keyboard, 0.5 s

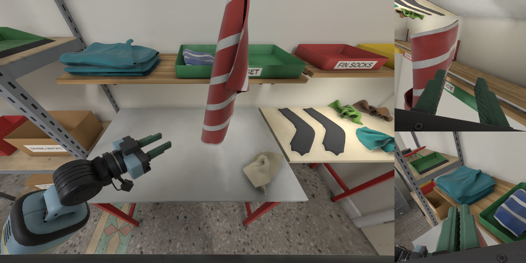R 82 -61 340, -82 27 51, 53 0 85, 3. L -108 314 264, 69 18 70, -71 0 71, 40. Base. Head 0 46. Camera 1299, 0 72 70, 100 0 0

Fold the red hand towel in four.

R> z3
